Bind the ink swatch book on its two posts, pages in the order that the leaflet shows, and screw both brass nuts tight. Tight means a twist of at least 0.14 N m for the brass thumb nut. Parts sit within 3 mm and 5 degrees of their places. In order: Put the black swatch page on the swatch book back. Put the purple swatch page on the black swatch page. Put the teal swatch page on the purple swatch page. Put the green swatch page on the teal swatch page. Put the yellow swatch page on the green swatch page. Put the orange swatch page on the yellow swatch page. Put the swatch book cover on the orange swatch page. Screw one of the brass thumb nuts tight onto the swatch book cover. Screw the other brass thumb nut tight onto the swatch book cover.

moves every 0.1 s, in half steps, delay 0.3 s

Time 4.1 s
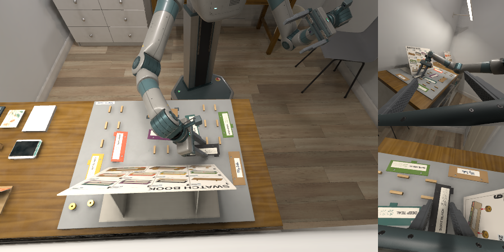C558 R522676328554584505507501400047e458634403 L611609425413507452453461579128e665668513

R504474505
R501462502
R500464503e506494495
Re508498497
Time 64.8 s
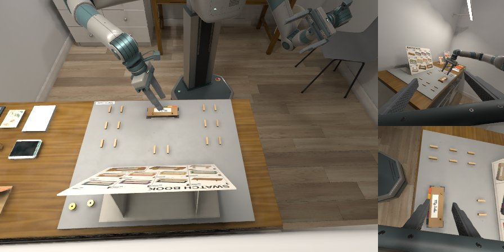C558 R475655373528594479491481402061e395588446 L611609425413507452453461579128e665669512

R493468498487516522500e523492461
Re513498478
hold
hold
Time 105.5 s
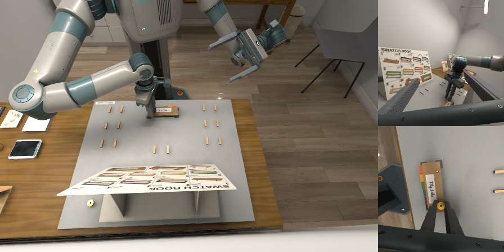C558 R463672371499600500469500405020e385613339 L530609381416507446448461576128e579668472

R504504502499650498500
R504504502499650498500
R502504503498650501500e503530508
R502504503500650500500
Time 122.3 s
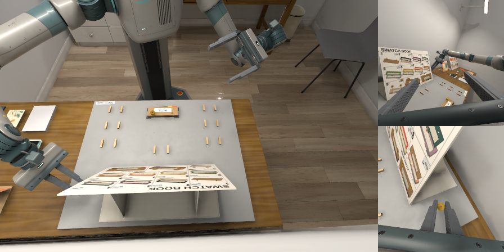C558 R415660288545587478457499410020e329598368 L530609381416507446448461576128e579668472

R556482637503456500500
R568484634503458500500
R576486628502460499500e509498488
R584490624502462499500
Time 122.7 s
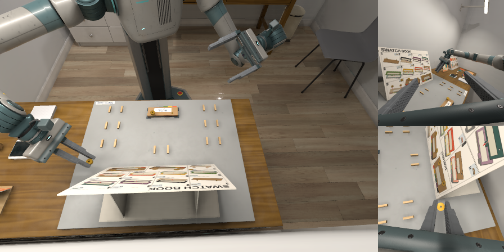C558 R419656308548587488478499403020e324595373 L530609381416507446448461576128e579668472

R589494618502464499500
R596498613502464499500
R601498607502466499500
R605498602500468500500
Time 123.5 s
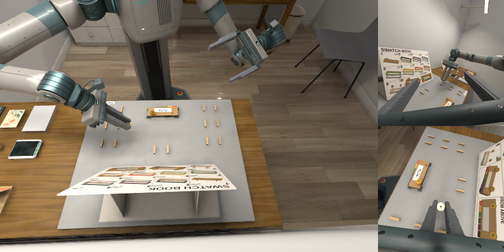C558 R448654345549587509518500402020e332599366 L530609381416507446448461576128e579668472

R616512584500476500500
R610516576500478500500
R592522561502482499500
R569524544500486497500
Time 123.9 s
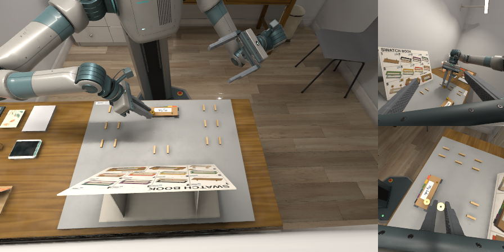C558 R467656360547587516533500406020e348606353 L530609381416507446448461576128e579668472

R540518528
R518510514
R505502506500500500500
hold
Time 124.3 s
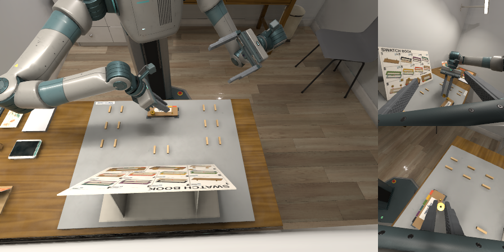C558 R481659369545587521542500409020e366612345 L531609381416507446448461576128e579668472

hold
hold
hold
hold
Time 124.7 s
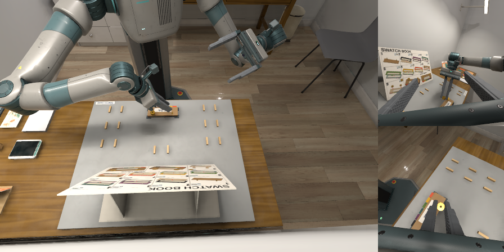C558 R483660370545587522543500410020e369614345 L531609381416507446448461576128e579668472

R498500501
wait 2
R506512505
R514524509
R522534513
R525538514
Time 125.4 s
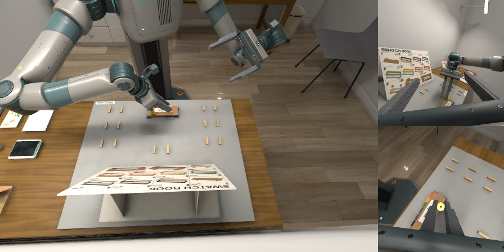C558 R483660370545587522543500410020e369614345 L531609381416507446448461576128e579668472

R518532511
R509526508
R502518503
R500516503
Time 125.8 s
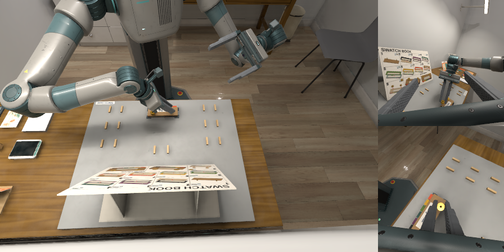C558 R486666372545587522543501410020e372617344 L531609381416507446448461576128e579668472

R498514501
R498514501
hold
hold
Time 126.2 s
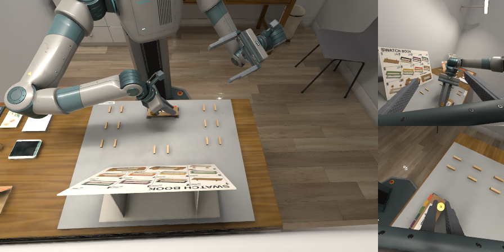C558 R487669372545586522543500410020e373620345 L531609381416507446448461576128e579668472

hold
hold
R498504501498500501514
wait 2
R500498503500500500500
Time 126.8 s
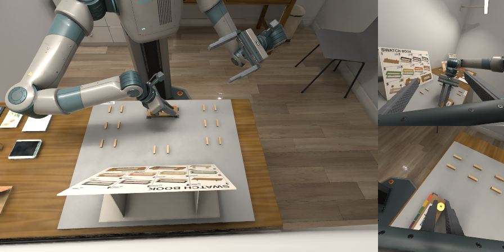C558 R487671372545586522543500410020e373621345 L531609381416507446448461576128e579668472

R497498502492494513500
R493500500480482537500e596464462
R492502499464460559500
R493502498449432569500
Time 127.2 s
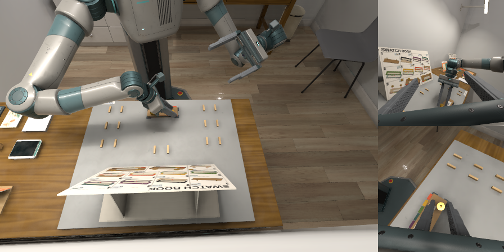C558 R487671372545587521543500410034e373621345 L531609381416507446448461576128e579668472

R496500498448404558500
R496498498462380536500
R496496498479364515500
R494498499492358506500
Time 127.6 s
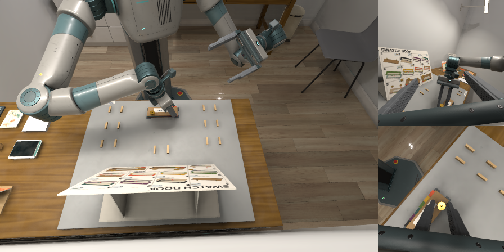C558 R486672372519597512559499419034e393614339 L530609381416507446448461576128e579668472

R496498501498356501500e508470494
R497500502500356500500
R498498501500354500500
R498498501500354500500
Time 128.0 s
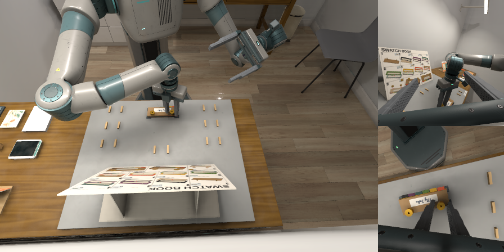C558 R485672372500600500597500478034e408607336 L531609381416507446448461576128e579668472

R498498501500354500500
R498498501500356500500
R498498501500356500500
R498498501500356500500
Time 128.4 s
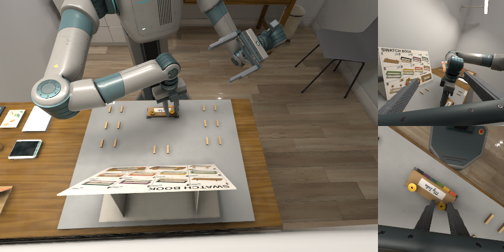C558 R485672371500600500583500556034e409603335 L531609381416507446448461576128e579668472

R500498503500380500500
R498498501500422500500
R498498501
hold
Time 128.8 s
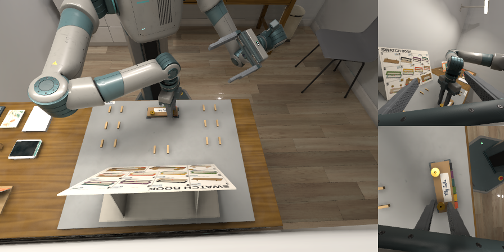C558 R485672371500600500516500599034e409600335 L531609381416507446448461576128e579668472

hold
hold
R498498501500500500481
hold
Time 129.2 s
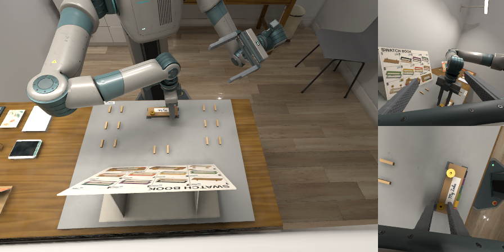C558 R485672371500600500482500598034e409599335 L531609381416507446448461576128e579668472

hold
hold
R500498503500508500500e499496498
R500500503500548500500e503500500
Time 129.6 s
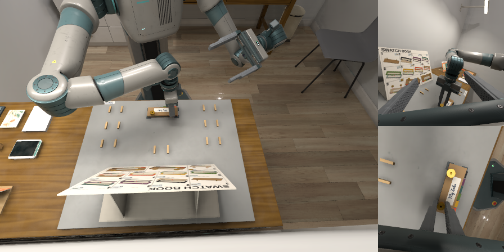C558 R485672371500600500482500598021e409599335 L531609381416507446448461576128e579668472

R501500502500592500490
R501502502500628500500
R501502502500642500500
R500502503500648500500
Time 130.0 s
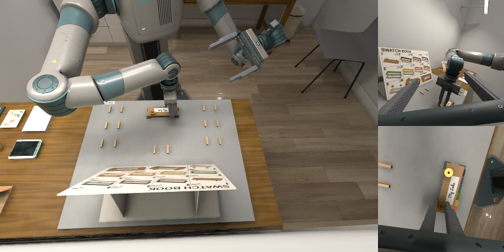C558 R485672371500600500495500600021e409599335 L531609381416507446448461576128e579668472

R498504501500650500500
R498504501500650500500
R498504501498650501500
R498504501498650501500e500522503
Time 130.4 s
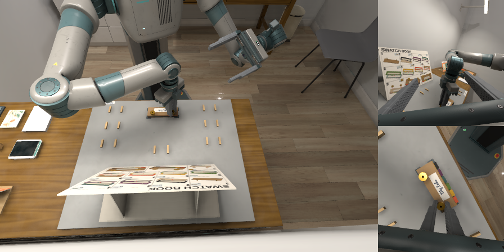C558 R485672372500600500567500574020e409602335 L531609381416507446448461576128e579668472

R498504501498650501500
R497504500500650500500
R497504500500650500500
R497504500500650500500
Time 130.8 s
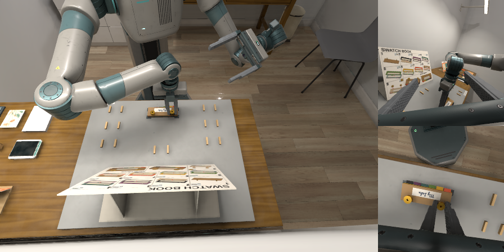C558 R486672372500600500600500499020e409606336 L531609381416507446448461576128e579668472

R497504500500650500500
R496504501498650501500
R496504501498650501500
R497504502498650501500
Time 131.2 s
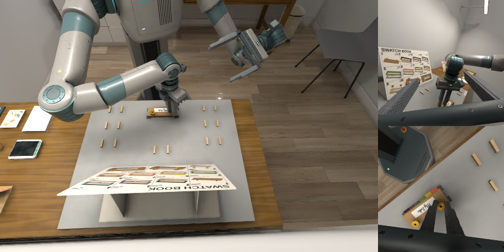C558 R486672372500600500557500418020e409611337 L531609381416507446448461576128e579668472

R497504502498650501500e500528507
R497504502500650500500
R495504504500650500500
R495504504500650500500
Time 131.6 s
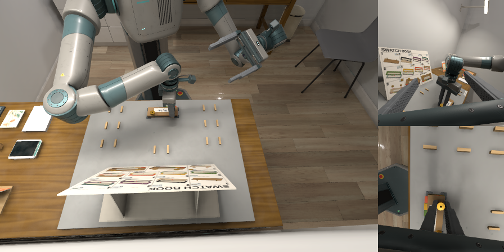C558 R486672371500600500476500403020e409615338 L531609381416507446448461576128e579668472

R495504504500650500500
R497504502500650500500
R498504504500648500500
R498504504500648500500e504534512
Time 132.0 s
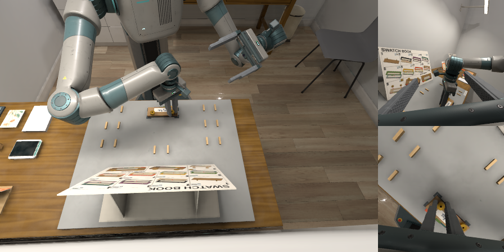C558 R486672371500600500417500444020e409619339 L531609381416507446448461576128e579668472

R498504504500642500500
R498504504500604500500
hold
R498504504500522500500
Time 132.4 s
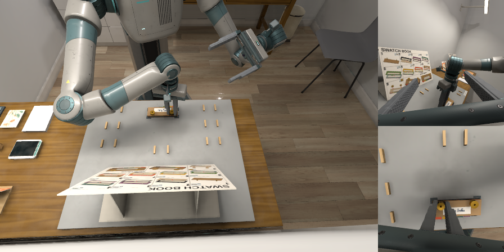C558 R485672371500600500403500525020e409624341 L531609381416507446448461576128e579668472

hold
hold
hold
R499504506500500500514
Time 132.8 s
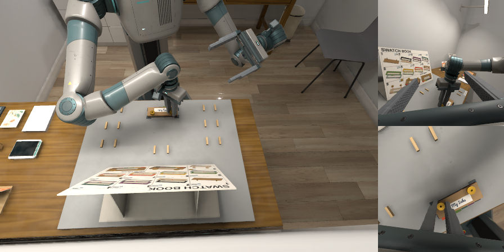C558 R485672371500600500418500557020e409627342 L531609381416507446448461576128e579668472

R499504506500498500512
hold
hold
R500496500500474500500e497460485
R500494500500430500500e494418472
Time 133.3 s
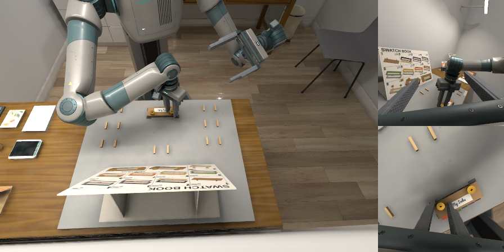C558 R485673372500600500418500557032e410627342 L531609381416507446448461576128e579668472

R499492498500388500500
R497494500500364500500e495432479
R498496501502354499500
R499498498502352499500
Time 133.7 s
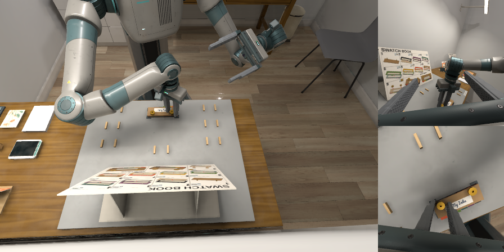C558 R486673372500600500411500545032e409622340 L531609381416507446448461576128e579668472

R498498501502350499500
R498498501500350500500
R498498501500350500500
R498498501500352500500e504474495
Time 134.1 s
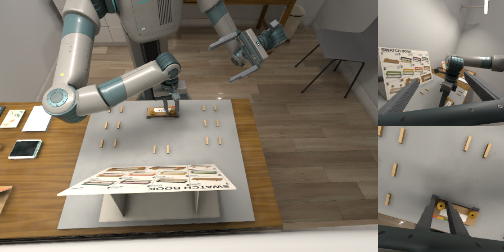C558 R486672372500600500405500469032e409613337 L531609381416507446448461576128e579668472

R498500501500352500500
R498500501500350500500
R498498501502350499500
R498498501500350500500e502474496
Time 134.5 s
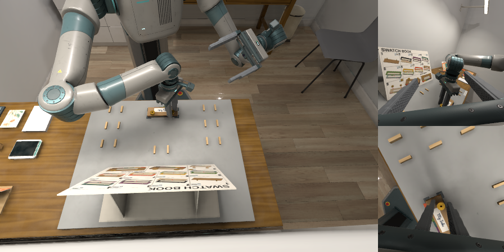C558 R486672372500600500460500408032e409609336 L531609381416507446448461576128e579668472

R498498501500350500500
R500498503500350500500
R500498503501350502500
R498498501501350502500
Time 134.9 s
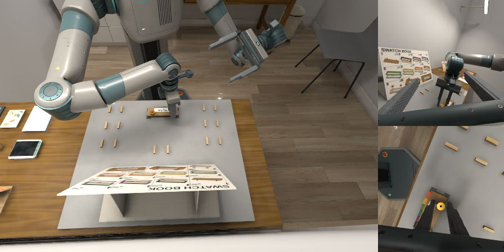C558 R486673372500600500542500409032e409605336 L531609381416507446448461576128e579668472

R498498501500350500500
R498498501500352500500e503476498
R498498501500352500500
R498498501500350500500
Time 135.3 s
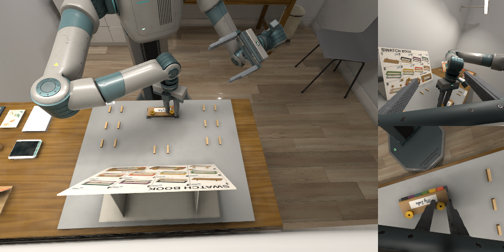C558 R486672372500600500596500472032e410602335 L531609381416507446448461576128e579668472

R498500501501350502500
R498498501501350502500
R498498501500350500500
R498498501500350500500e504482499
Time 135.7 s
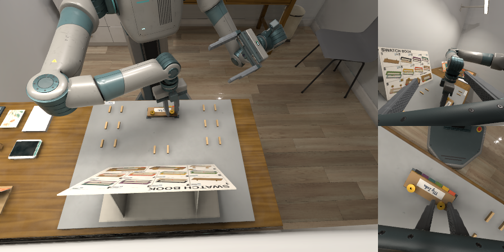C558 R485673372500600500585500553032e410598335 L531609381416507446448461576128e579668472

R498498501500376500500
R498498501500420500500
hold
hold
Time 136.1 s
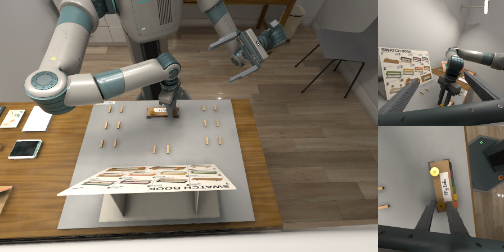C558 R485673372500600500517500599032e410595334 L531609381416507446448461576128e579668472

hold
hold
R498498501500500500482
hold
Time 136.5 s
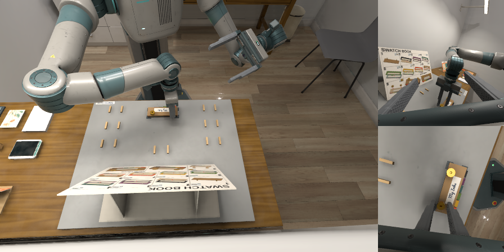C558 R485673372500600500482500598032e410594334 L531609381416507446448461576128e579668472

hold
hold
R500498503500508500500
R500500503500548500490
